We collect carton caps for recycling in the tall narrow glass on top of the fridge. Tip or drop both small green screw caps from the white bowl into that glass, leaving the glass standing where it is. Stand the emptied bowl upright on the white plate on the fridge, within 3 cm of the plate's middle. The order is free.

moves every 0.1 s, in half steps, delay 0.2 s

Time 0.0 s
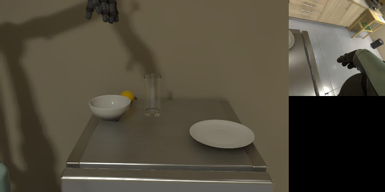C519 R469514460500600499568499426096t515488623i521606624m504606625r487607622l472604602e356486468

hold
Re501498490
Re502494474
Re503490462
Re504490459
R498508508500496500500
R497516517500490500500
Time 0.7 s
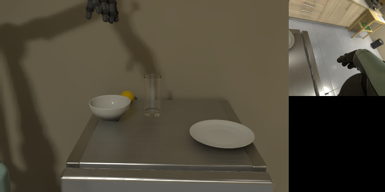C519 R469514460500600499568499426096t515488623i521606624m504606625r487607622l472604602e356485465

R497530528500482500500
R498540540500474500500
R497552553500466500500e475502495
R496562565500460500500e477500480
R496568573500458500500e482498473
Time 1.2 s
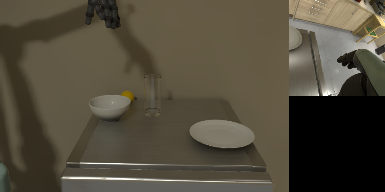C519 R469518463500600499574499432096t515488623i521606624m504606625r487607622l472604602e354485462

R498570576500456500500
R498570573500456500500
R499570570500454500500
R501570569502454499500
R501570569502456499500
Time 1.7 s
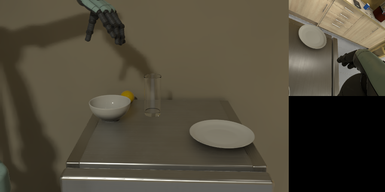C519 R468533479500600499592499460096t515488623i521606624m504606625r487607622l472604602e351484458

R498572573502456499500
R497574574500456500500
R497572574500454500500
R496568570500456500500
R496562563502460499500
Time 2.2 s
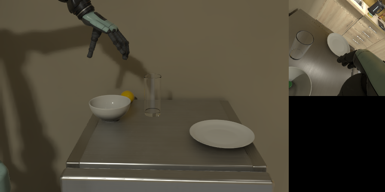C519 R468548494501600499600499492096t515488623i521606624m504606625r487607622l472604602e355483453

R496554555502466499500
R496544544502474499500
R496534534501480502500
R497520521
hold
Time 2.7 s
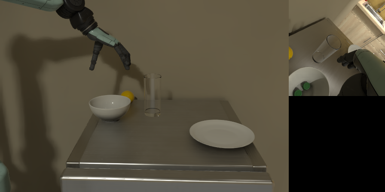C519 R468560506501600500598499518096t515488623i521606624m504606625r487607622l472604602e368482442

hold
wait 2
Rm500499500
Ri498500500m500485500r500492501l500499501
Ri496500500m500453485r500462496l502480507
Ri495500500m501445465r502437471l505448498
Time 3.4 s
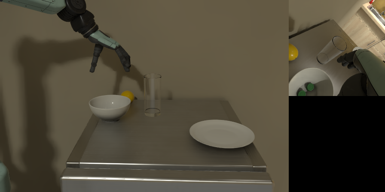C519 R468561508500600500598500521096t515488623i521606624m504605625r487606622l472604602e373483439

Rm502459453r502448450l507438471
Ri498500500m502483465r502475452l505460452
Rr501496474l502487464
Rl500500483
Rl500501496
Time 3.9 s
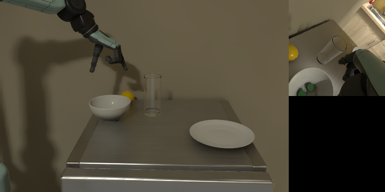C519 R468561508500600500598500521072t515488623i516605624m506544577r490540571l479538569e373483439

R500504500500498500500t500511501i500489501r500500498l500501497
R498510501500494500500r500500499
R496516501500490500500t500514501i500486501
R496520501500488500500t500512500i500487500
R496528501500484500500t500513500i500487500
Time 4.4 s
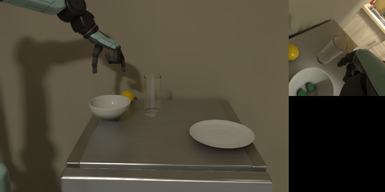C519 R467562508500600500597500523056t515498624i515595625m506543575r490540566l478539560e373483439

R496538501500478500500t500512500i500488500
R494546502502474499500t500511500i500495500
R492552503502474499500t500508500i500495500
R491552504500474500500t500502500i500496500
R492552506500472500500t500502500
